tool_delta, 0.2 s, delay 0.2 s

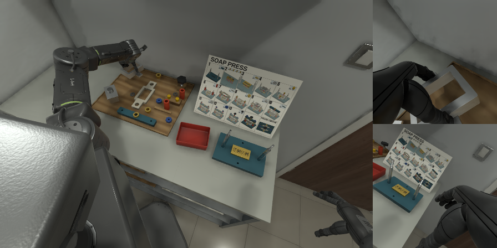R 374 502 53, -21 96 19, 31 -12 94, 81, tips 13 -10 103, 18 89 104, 3 90 105, -11 90 102, -24 88 86. L -283 646 800, 10 99 14, 80 0 -60, 68, tips 12 0 105, 20 -81 106, 5 -81 105, -8 -34 48, -18 -34 44. Base. Camera 753, 3 83 55, 100 -4 0

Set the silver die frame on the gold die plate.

R500500500500500500500t500500500 L509569436493500540485t502467497i499518501m500516498r500500500l500500500 B500500500
